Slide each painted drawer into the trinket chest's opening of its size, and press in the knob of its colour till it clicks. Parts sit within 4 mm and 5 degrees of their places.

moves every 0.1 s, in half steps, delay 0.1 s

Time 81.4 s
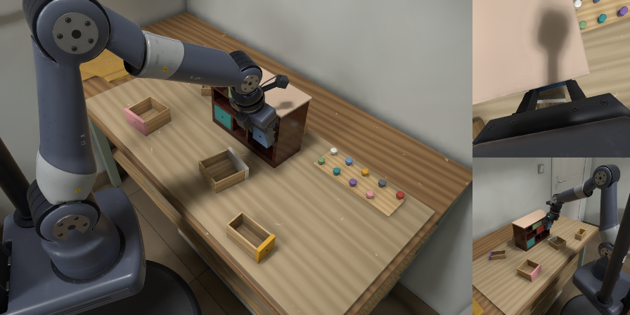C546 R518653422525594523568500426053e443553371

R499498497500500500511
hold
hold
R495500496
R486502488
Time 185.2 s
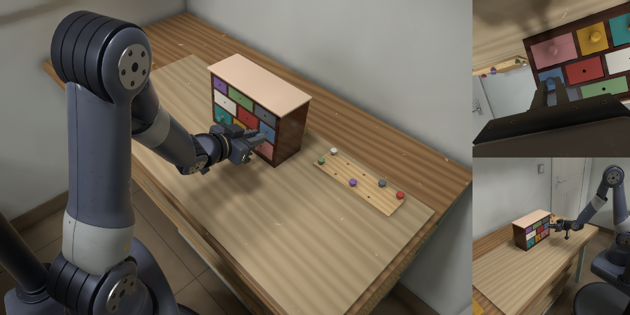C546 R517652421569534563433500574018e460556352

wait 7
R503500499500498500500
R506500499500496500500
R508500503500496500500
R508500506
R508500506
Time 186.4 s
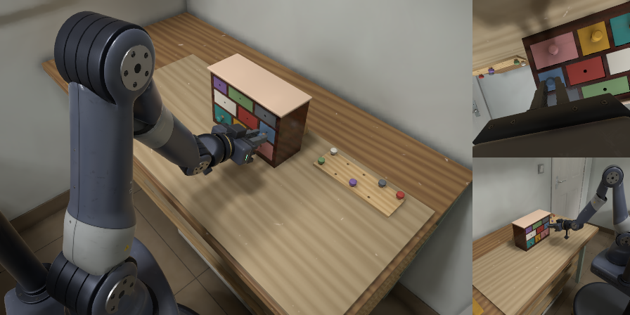C546 R518652422568534565431500572018e461556352

R508498506
R508498506
R508498506
R508498506
R508498506
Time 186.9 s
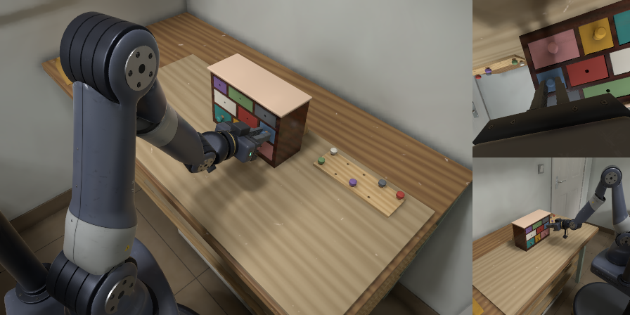C546 R520652424568535565431500572018e462557352

hold
R501500498
hold
hold
hold
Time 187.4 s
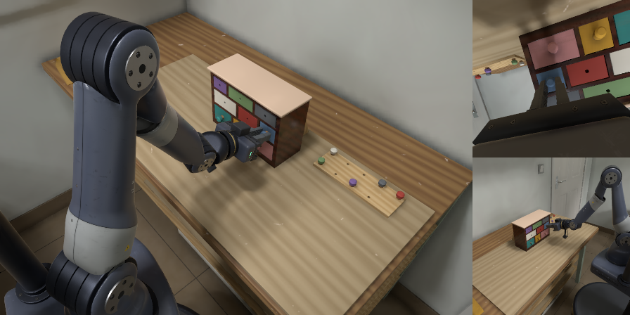C546 R520652424568534565431500572018e462557353

hold
hold
R501498498500500500516
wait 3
R496500492502504501500
R479498469508512503500
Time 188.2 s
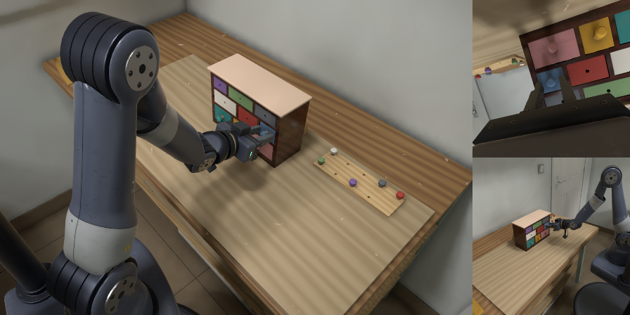C546 R520652424568534564432499573034e462557352

R472496448517524507500
R488494435533546512500
R512494431544566517500
R535498432550574519500
R554498437554576519500
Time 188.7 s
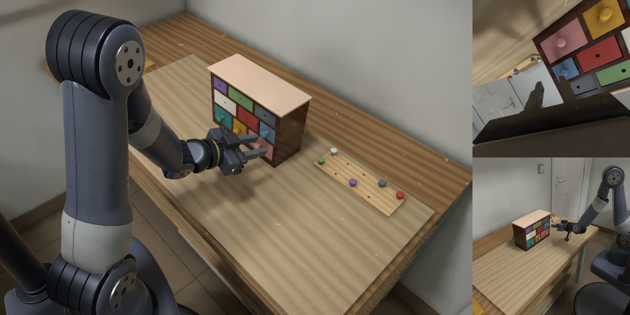C546 R519651409586528542465472589034e457557355

R567500443557576519500
R574500446558576517500
R581502451560576518500
R585504458561574517500
R590506466561572517500
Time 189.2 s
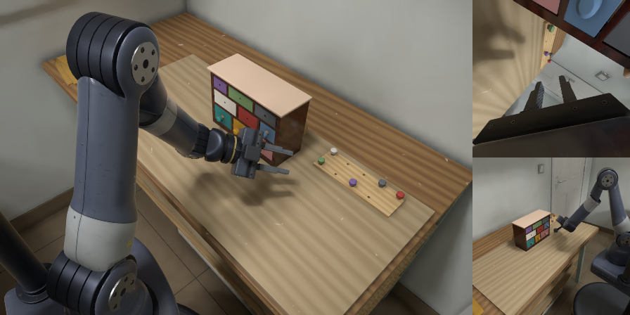C546 R538652395593536493532427561034e464560359

R594506471561570517500
R594508474563568518500
R595510479564566516500
R599510484564564516500
R602510491564560516500
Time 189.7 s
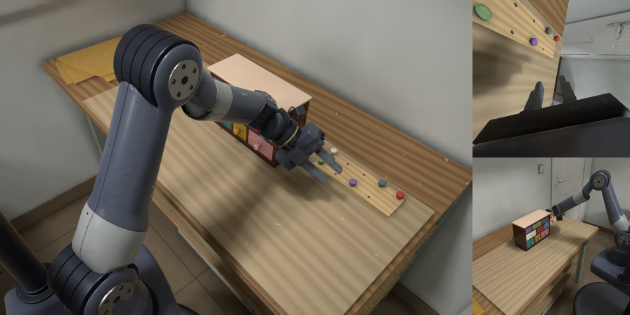C546 R564654389571563467560422481034e481566358

R602508498564558516500
R603510504567556516500
R604518507568554517500
R600528509568550517500
R589538511565544517500
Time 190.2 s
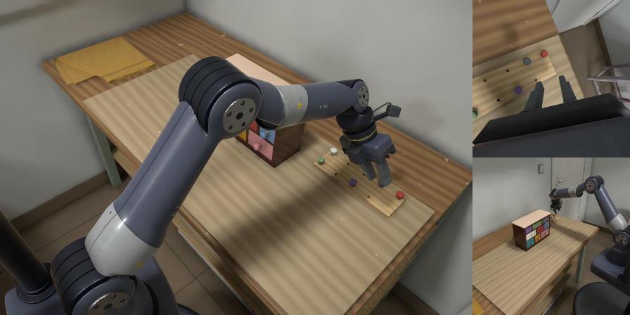C546 R592659390543589484541465416034e502580355

R572542512556536513500
R545542508534522506500
R521536504515508503500
R505518503506502502500
hold
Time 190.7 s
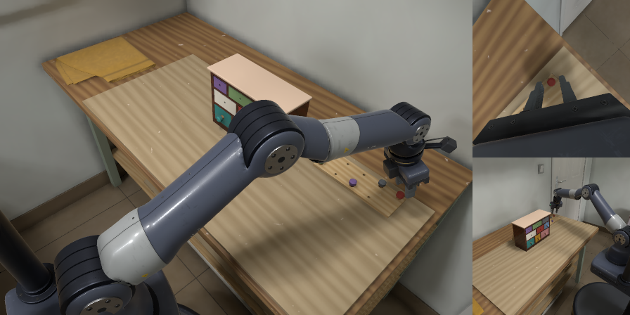C546 R606669392533594507521499402034e513592352

R497498501501500498500
hold
hold
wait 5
R498498499
hold
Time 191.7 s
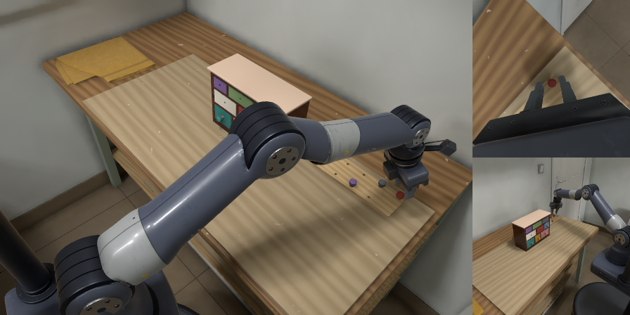C546 R606669392533594507521500402034e513591352

hold
R496506499
R491514499
R493520500
R496522499
R496518499
R496510499
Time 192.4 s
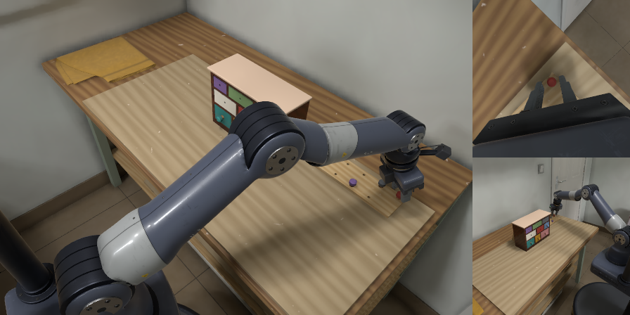C546 R605674392533594507521500402034e513592353

R498504499
hold
hold
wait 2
R498498499500498500466
hold
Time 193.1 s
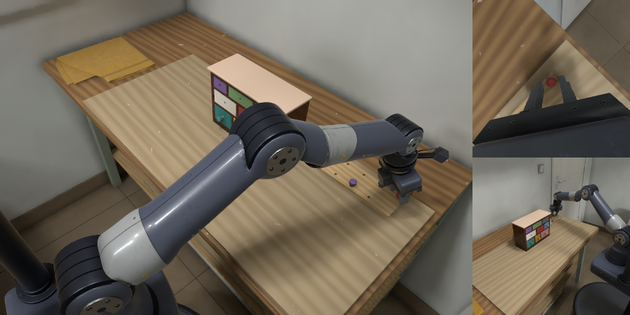C546 R605675392533594507521500402033e513592353

R498498499500500500500
hold
hold
hold
R498494499
R500482500
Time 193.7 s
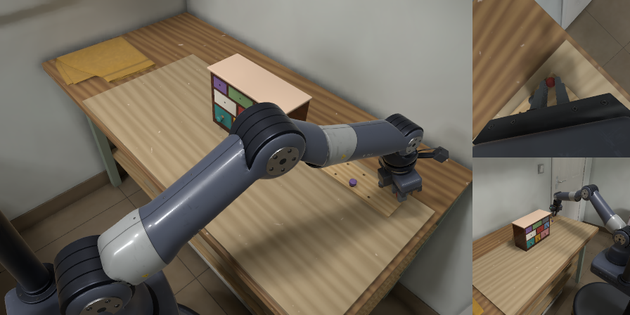C546 R605675392533594507522500402018e513592353

R492472497494496498500
R477466492483486496500
R448466484469474492500
R416470478455460489500
R392474478446450488500
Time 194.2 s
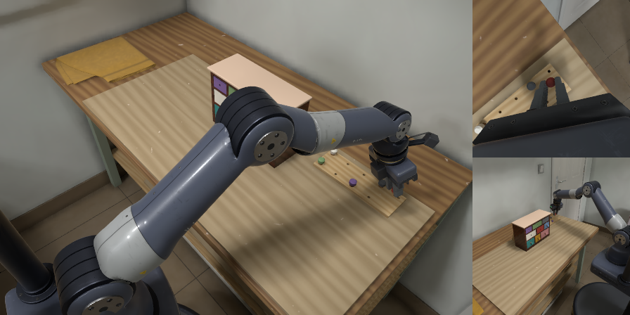C546 R594667390539592494539478411018e504581354

R382474482443446488500
R381476488442442486500
R381482495442440486500
R382484503442440486500
R382480511442438486500
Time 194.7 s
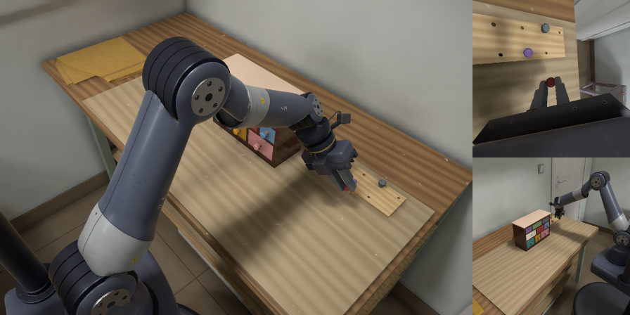C546 R559661388563574475569432474018e480564355

R382478518443434484500
R387482521445434482500
R392484529445432482500
R394486540443430481500
R400486549444428479500
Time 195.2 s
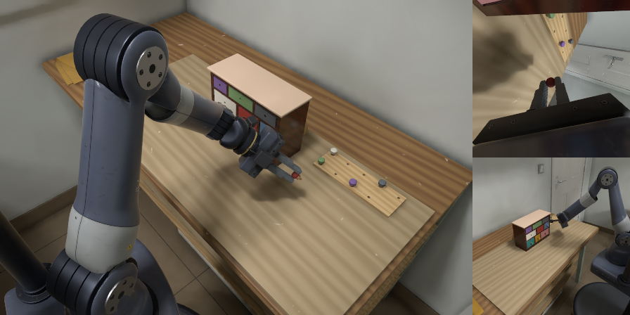C546 R529656396586550491546429554018e461558356

R410488555445426478500
R419488564446426476500
R426488571446426476500
R433490578447424474500
R443492585448422473500
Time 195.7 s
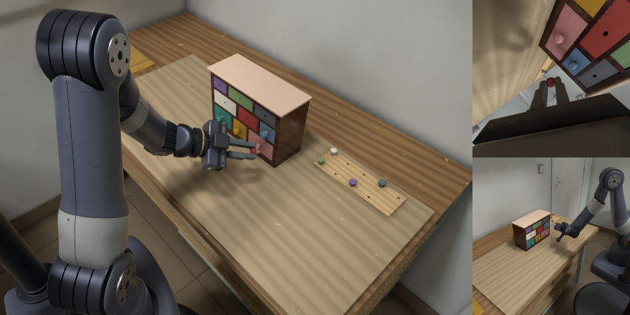C546 R509654413589535529485461591018e450557358

R458496588453424473500
R475496582459430475500
R492496569470446480500
R507496550482468488500
R513498531492484494500
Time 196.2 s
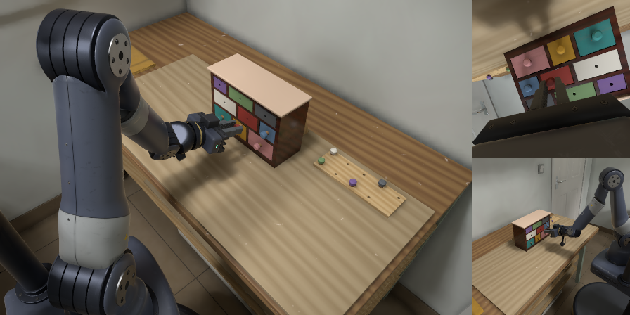C546 R503653433570534562434499575018e453558358

hold
R504498501
hold
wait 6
R502500497
hold
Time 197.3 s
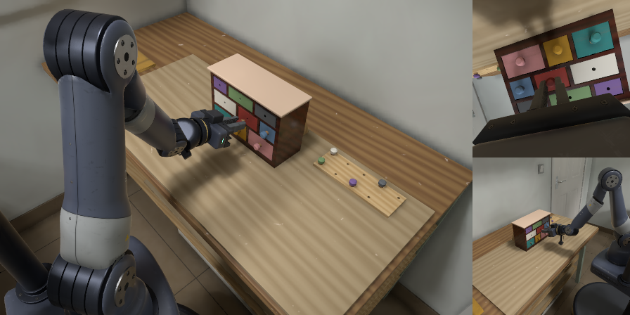C546 R504653435569534564432500573018e454558359

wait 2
R503498499
R506500502500502500500
R508500503
R509498504
R509498504
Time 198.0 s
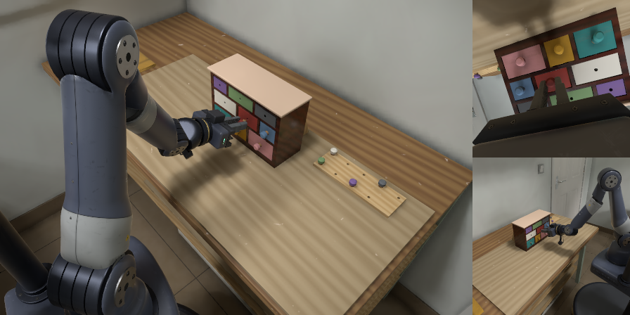C546 R506653436569534563433500574018e454558360

R508498506
R508498506
R510498507
R511498505
R511498505
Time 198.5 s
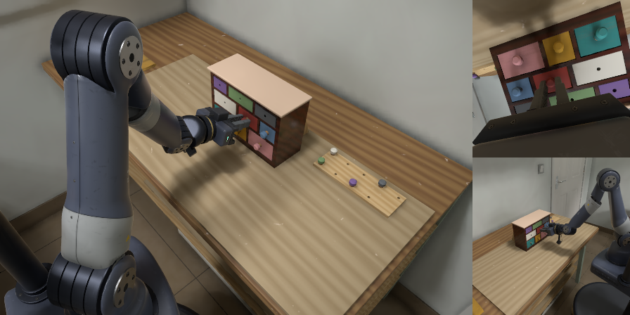C546 R507653437569534563433500574018e455559360

R501500498
hold
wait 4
R502500497500500500516
hold
hold
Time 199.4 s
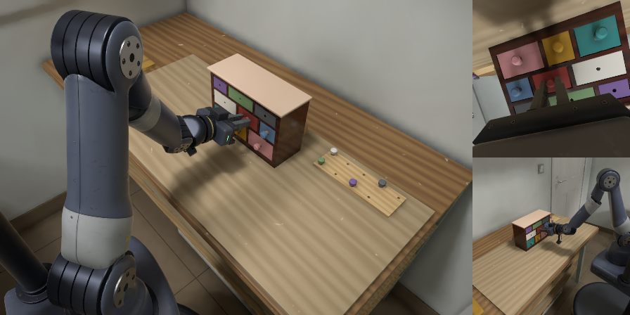C546 R507653438569534564432500574017e455559360

hold
hold
R501498498
R499498497500502500500
R487498477501506506500
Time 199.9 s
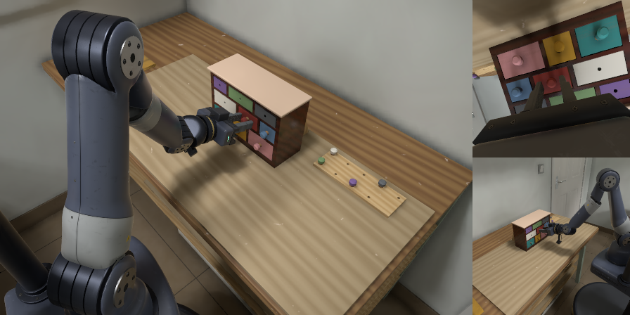C546 R508653437570534563433500574033e455559360

R472496452506512513500
R478490432510526528500
R495490425515542546500
R514490428518550555500
R527492438517552557500
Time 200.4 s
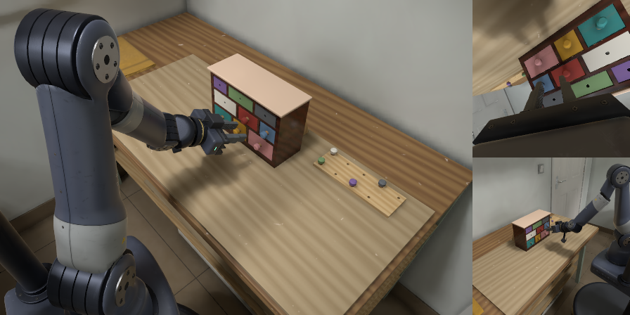C546 R506651419571554544467471590033e450552346

R533492450517550554500
R535492461516546552500
R539494466517546550500
R542498470517546550500
R545500475516546552500
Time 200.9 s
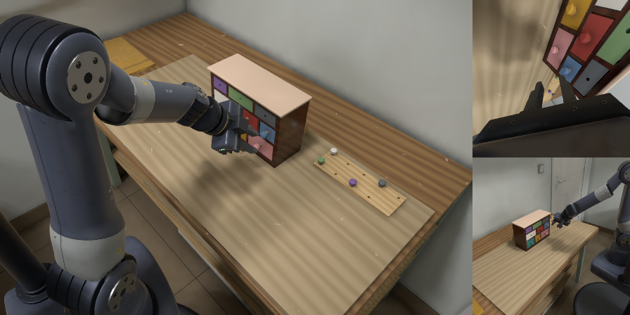C546 R515649410557578528519455587033e452550336

R551500481517548554500
R562502491519552558500
R570504499519556561500
R582506511520558564500
R590510524521556562500
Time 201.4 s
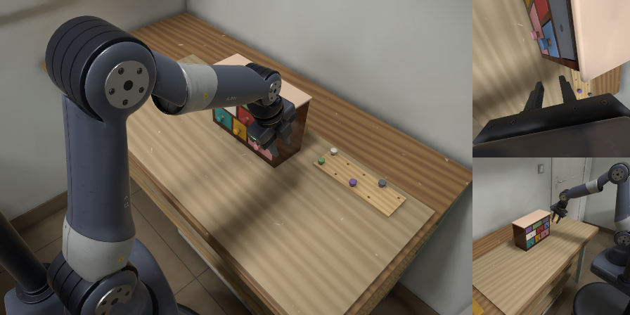C546 R534650409519595523578471555033e469555343

R593514538518550555500
R595518549517544547500
R598526555512530532500
R601534558508516517500
R589544554504506505500
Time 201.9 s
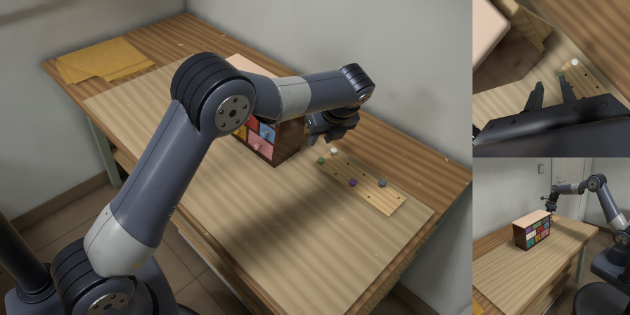C546 R560657423492594533597501523033e498577357

R572554548
R547552534
R526544519
R509524508
R502508501
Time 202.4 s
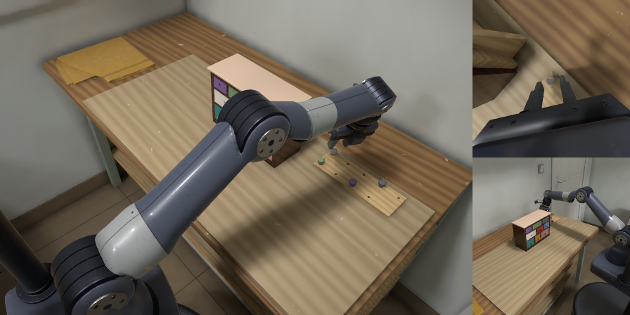C546 R571669431492594533598501522033e508595364

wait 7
R498498499
hold
hold
R494506498500502500500
R489516498
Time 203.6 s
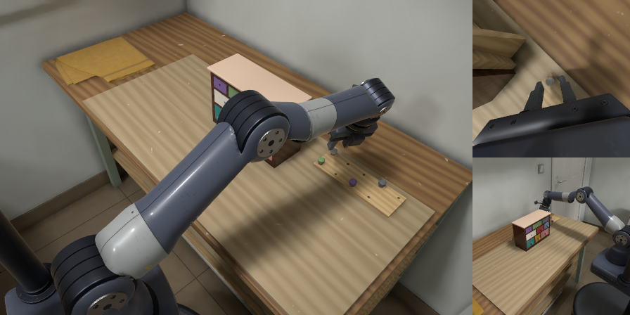C546 R571669431492594533598500522033e508594364

R491522499
R496524499
R498518499
R498510499
hold
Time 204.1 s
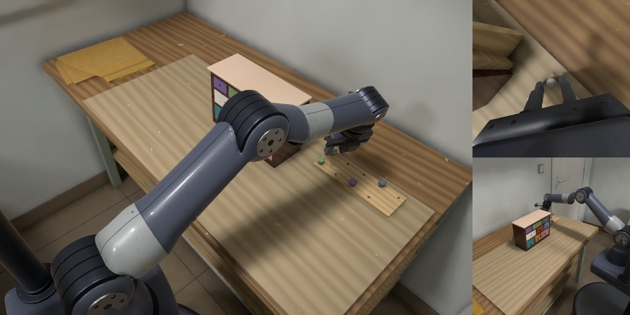C546 R570675431493594533598500521033e508595364

R499500497
hold
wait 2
R498498499500500500466
hold
hold
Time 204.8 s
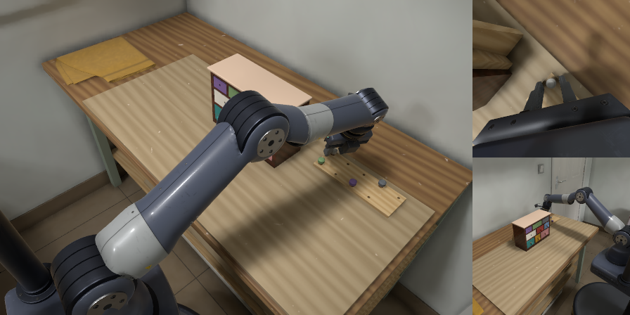C546 R570675431493594533598500521026e508595365

hold
hold
hold
R498492499
R498482499
R494466494
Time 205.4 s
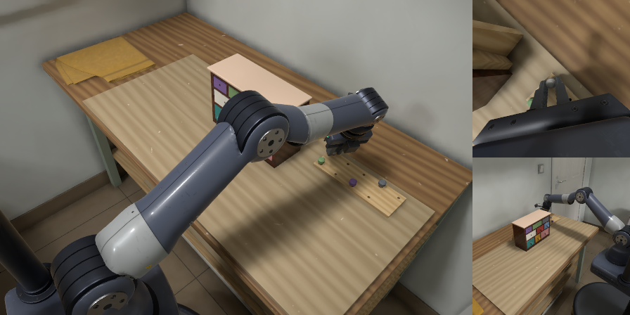C546 R570675431493594533598500521017e508594364

R489452488
R469436474
R445424456
R422420443499496494500
R410432437496488488500
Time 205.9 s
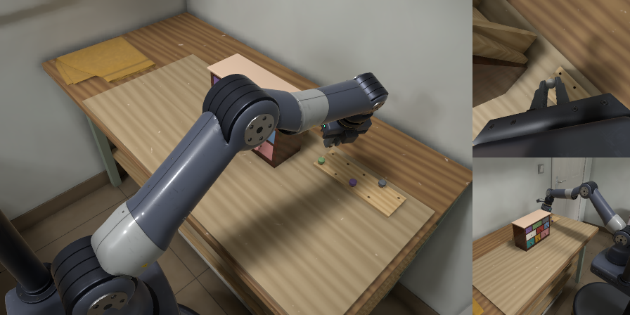C546 R559657422494594533598498522017e496575356

R400446441492478480500
R395454445488470468500
R390460453484460456500
R389466465481454449500
R391472480481450446500
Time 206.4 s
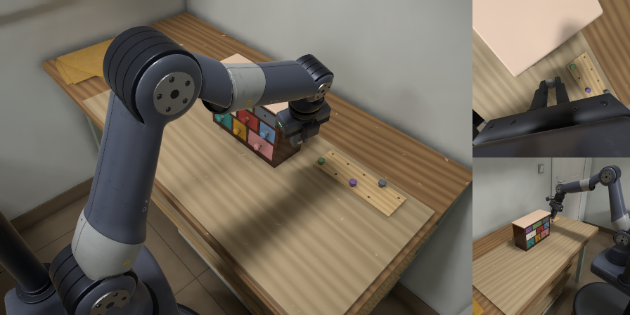C546 R531645409518595524581472552017e466554341

R393480494480446443500
R402490509479444441500
R415498523481446442500
R423502536481446442500
R430506547483448443500
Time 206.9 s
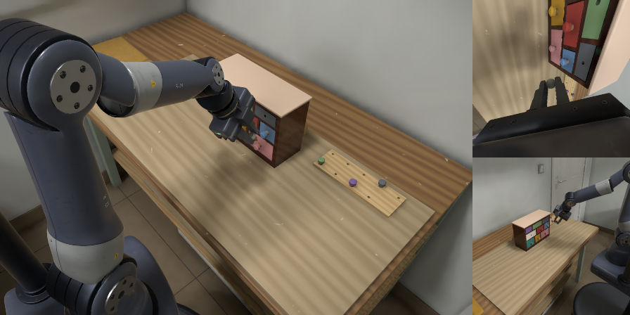C546 R505643413555579527522455586017e448549331

R436510560483448443500
R441514571481446442500
R448520581481446442500
R456528595481446442500
R466530602482448445500
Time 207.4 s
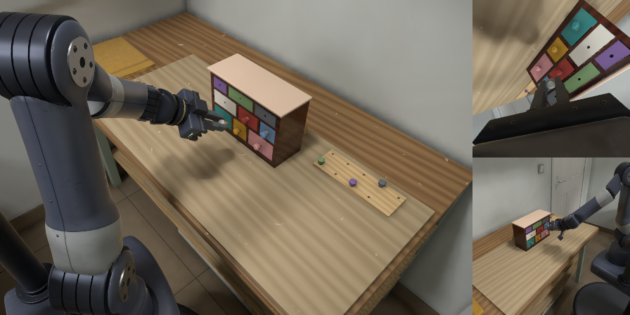C546 R490647430572553546463473589017e445554351

R481528600484452448500
R499520584489464462500
R514512558496482481500
R519502532500494493500
hold
